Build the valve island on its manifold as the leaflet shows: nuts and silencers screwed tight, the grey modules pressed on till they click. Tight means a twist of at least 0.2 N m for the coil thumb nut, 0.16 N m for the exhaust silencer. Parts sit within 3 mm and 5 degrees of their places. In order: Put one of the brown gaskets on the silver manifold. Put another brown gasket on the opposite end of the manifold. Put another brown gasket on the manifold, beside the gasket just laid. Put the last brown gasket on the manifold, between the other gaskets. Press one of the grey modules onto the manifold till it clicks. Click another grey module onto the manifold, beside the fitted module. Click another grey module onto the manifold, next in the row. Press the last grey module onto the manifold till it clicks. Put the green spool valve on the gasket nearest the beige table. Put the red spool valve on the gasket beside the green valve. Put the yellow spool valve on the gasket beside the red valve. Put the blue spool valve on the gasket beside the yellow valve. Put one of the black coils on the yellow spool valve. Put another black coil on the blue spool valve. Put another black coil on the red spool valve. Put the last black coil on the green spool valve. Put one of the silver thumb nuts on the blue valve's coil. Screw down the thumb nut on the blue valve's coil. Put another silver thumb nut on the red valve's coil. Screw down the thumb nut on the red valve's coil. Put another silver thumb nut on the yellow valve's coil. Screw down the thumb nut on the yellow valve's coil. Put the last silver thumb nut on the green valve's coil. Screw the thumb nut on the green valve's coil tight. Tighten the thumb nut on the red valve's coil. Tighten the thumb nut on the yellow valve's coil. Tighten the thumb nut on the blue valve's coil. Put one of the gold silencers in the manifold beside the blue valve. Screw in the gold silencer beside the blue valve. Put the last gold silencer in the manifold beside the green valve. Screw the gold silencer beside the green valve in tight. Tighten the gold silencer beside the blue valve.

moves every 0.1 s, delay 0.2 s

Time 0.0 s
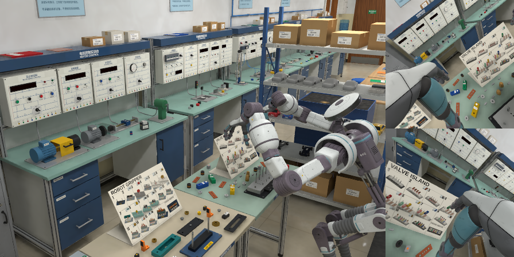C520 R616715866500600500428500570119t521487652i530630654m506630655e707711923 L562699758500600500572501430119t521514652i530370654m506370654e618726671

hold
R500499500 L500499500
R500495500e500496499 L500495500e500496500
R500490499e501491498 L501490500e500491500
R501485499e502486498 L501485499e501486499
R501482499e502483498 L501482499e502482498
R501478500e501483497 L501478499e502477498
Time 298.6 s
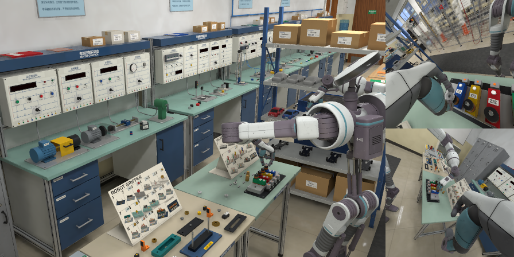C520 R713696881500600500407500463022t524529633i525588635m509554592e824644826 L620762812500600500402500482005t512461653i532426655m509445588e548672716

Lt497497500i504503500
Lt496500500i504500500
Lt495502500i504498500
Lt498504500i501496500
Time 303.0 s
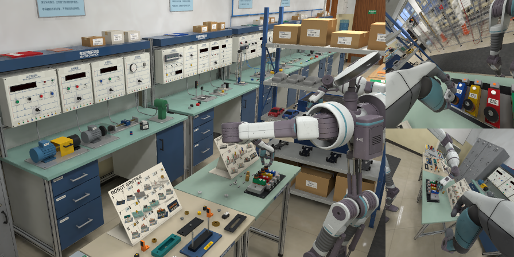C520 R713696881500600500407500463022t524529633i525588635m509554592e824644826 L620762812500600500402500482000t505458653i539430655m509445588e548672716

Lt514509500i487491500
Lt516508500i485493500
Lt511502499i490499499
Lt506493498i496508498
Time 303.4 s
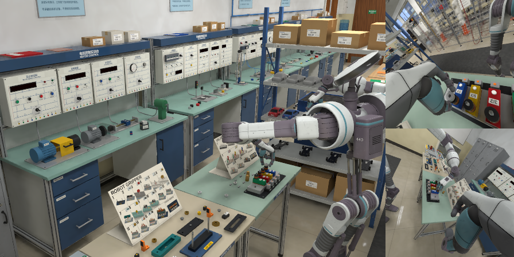C520 R713695881500600500407500463022t524529633i525588635m509554592e824644826 L620762812500600500402500483013t514466653i531421655m509445588e548672716

Lt503485497i500515497
Lt502484497i501516496
Lt498486497i502516496
Lt498485497i504515496
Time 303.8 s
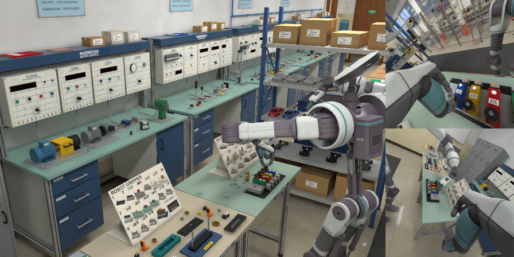C520 R713696881500600500407500463022t524529633i525588635m509554592e824644826 L620762812500600500402500483009t522464652i524423654m509445588e548672716

Lt497485497
Lt497483497i505516495
Lt498483497i505517495
Lt499482497i504517495
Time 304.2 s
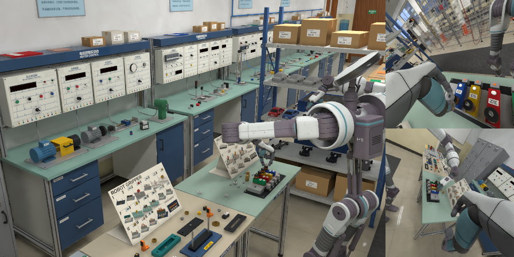C520 R713695881500600500407500463022t524529633i525588635m509554592e824644826 L620762812500600500402500482008t517463653i527424655m509445588e548672716

Lt501482497i502517495
Lt502482497i499517495
hold
Lt496499500i504501500
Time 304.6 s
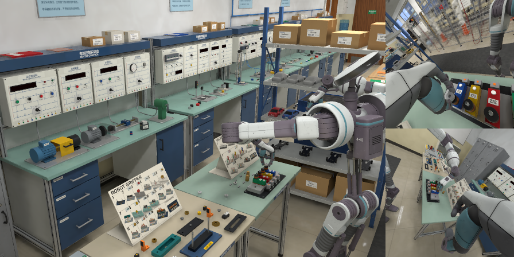C520 R713696881500600500407500463022t524529633i525588635m509554592e824644826 L620762812500600500402500482001t509459653i536429655m509445588e548672716

Lt495502500i505498500
Lt497504500i503496500
Lt504507500i497493500
L500500500t511509500i489491500
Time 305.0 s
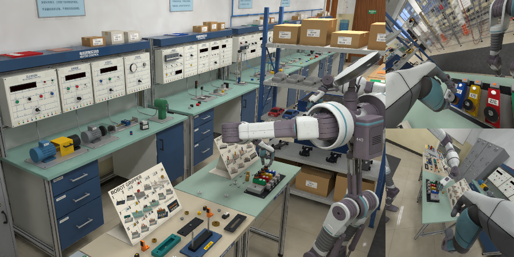C520 R713696881500600500407500463022t524529633i525588635m509554592e824644826 L620762812500600500402500482000t504457652i540430655m509445588e548672716

Lt516509500i485492500
Lt513504500i487496500
Lt508496499i494504499
Lt504487498i499513497
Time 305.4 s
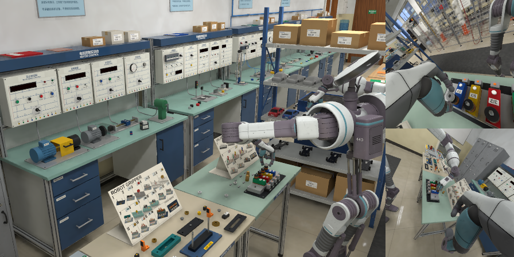C520 R713695881500600500407500463022t524529633i525588635m509554592e824644826 L620762812500600500402500483014t517468653i528420655m509445588e548672716

Lt503483497i502517496
Lt498485497i502516496
Li503515496
Lt497485496i504516495
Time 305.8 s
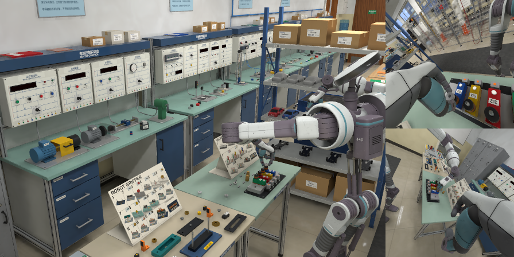C520 R713696881500600500407500463022t524529633i525588635m509554592e824644826 L620762812500600500402500483009t522464653i524424654m509445588e548672716

Lt498484496i505516495
Lt498483497i504516495
Lt499482497i503517495
Lt500482497i502517495
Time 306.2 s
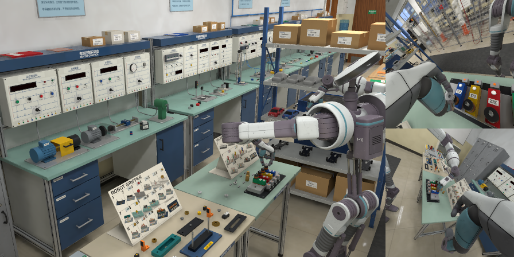C520 R713696881500600500407500463022t524529633i525588635m509554592e824644826 L620762812500600500402500482007t515463652i529425655m509445588e548672716

Lt502482497i501517495
Lt503482497i499517495
Lt496498500i503502500
Lt495501500i504499500
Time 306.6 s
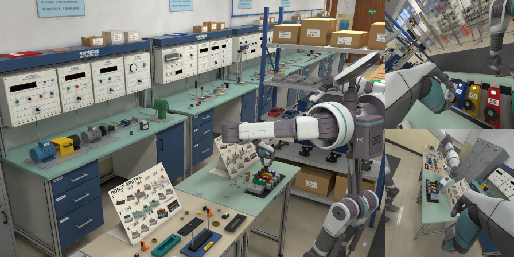C520 R713695881500600500407500463022t524529633i525588635m509554592e824644826 L620762812500600500402500482001t509459653i536429655m509445588e548672716

Lt496503500i504497500
Lt501505500i500495500
Lt508509500i492492500
Lt515509500i486491500
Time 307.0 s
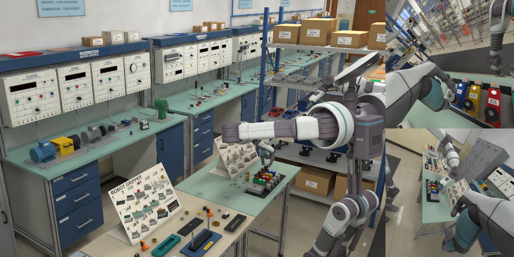C520 R713696881500600500407500463022t524529633i525588635m509554592e824644826 L620762812500600500402500483000t503458653i541429655m509445588e548672716

Lt516507500i486494500
Lt510500499i491501499
Lt505491498i497510498
Lt503484497i501516496
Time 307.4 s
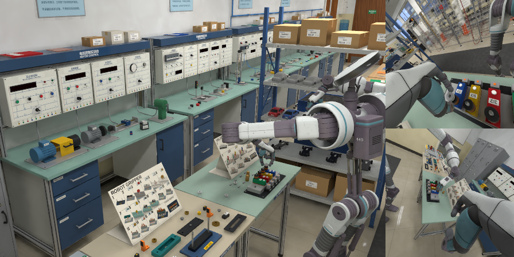C520 R713695881500600500407500463022t524529633i525588635m509554592e824644826 L620762812500600500402500483014t517468653i528420655m509445588e548672716

Lt499485497i502516496
Li503515496
Lt497485497
Li504516495
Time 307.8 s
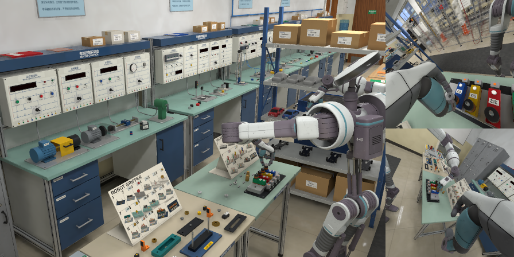C520 R713696881500600500407500463022t524529633i525588635m509554592e824644826 L620762812500600500402500483009t521464652i524424654m509445588e548672716

Lt498483497i505516495
Lt498482497i504517495
Lt499482497i503517495
Lt501482497i501517495
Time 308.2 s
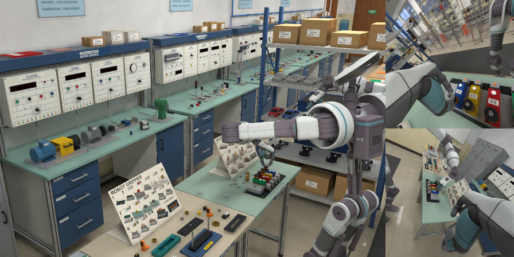C520 R713695881500600500407500463022t524529633i525588635m509554592e824644826 L620762812500600500402500482007t516463653i529425655m509445588e548672716

Lt503482497i500517495
Lt496497500i503503500
Lt496500500i504500500
Lt495502500i504498500
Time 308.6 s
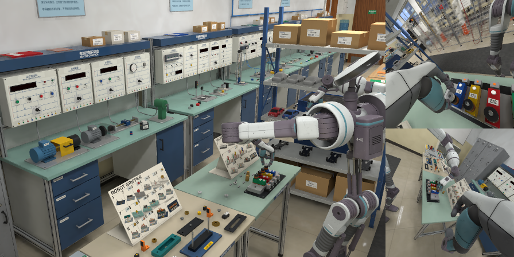C520 R713696881500600500407500463022t524529633i525588635m509554592e824644826 L620762812500600500402500482000t508458653i537430655m509445588e548672716

Lt499504500i502496500
L500501500t505507500i495493500
Lt513509500i488491500
Lt516508500i485492500
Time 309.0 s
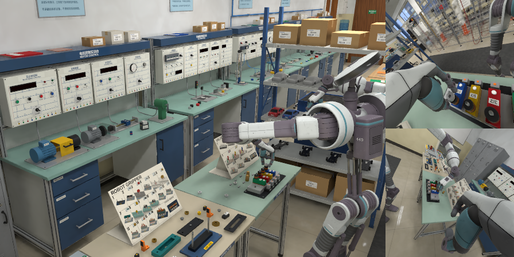C520 R713696881500600500407500463022t524529633i525588635m509554592e824644826 L620762812500600500402500483002t503459653i541429655m509445588e548672716

Lt513503499i489498499
Lt507495499i495506499
Lt503487497i499514497
Lt502484497i501516496
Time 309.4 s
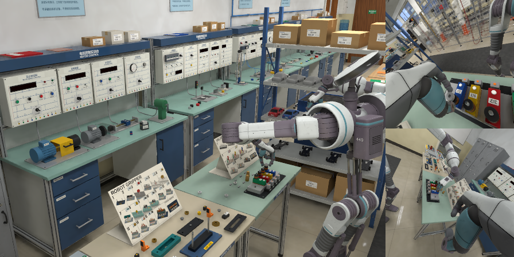C520 R713695881500600500407500463022t524529633i525588635m509554592e824644826 L620762812500600500402500483015t520468653i526419655m509445588e548672716

Lt498485497i502516496
Li503515496
Lt497485496i505516495
Lt497484496i505516495
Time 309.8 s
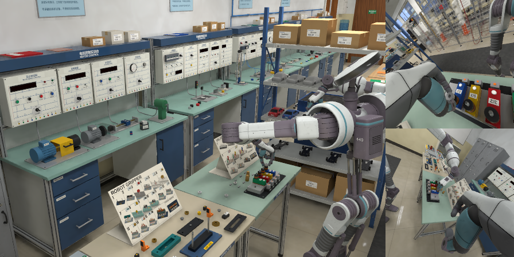C520 R713696881500600500407500463022t524529633i525588635m509554592e824644826 L620762812500600500402500483009t521464652i524424654m509445588e548672716

Lt498483497i505517495
Lt499482497i503517495
Lt500481497i502517495
Li500517495
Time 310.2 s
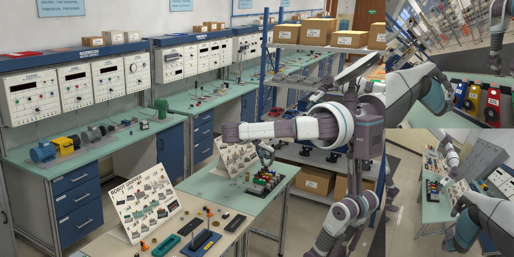C520 R713696881500600500407500463022t524529633i525588635m509554592e824644826 L620762812500600500402500482005t513462653i532426655m509445588e548672716

Lt504482498i498516495
Lt497499500i503501500
Lt495502500i504497500
Lt496503500i503496500
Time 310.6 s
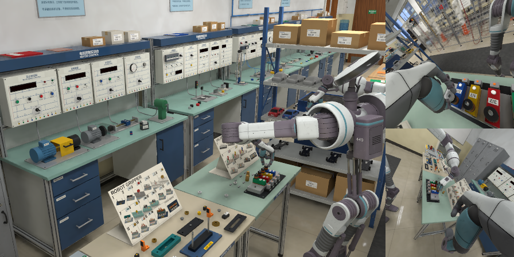C520 R713695881500600500407500463022t524529633i525588635m509554592e824644826 L620762812500600500402500482000t507457652i538431655m509445588e548672716

Lt502506500i498494500
Lt510509500i491491500
Lt516509500i486492500
Lt515506500i487495500
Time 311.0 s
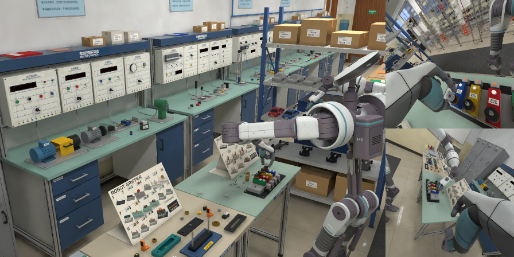C520 R713696881500600500407500463022t524529633i525588635m509554592e824644826 L620762812500600500402500483003t503460653i540427655m509445588e548672716

Lt509498499i492503499
Lt504489498i497511498
Lt502484497i501516497
Lt498485497i502516496
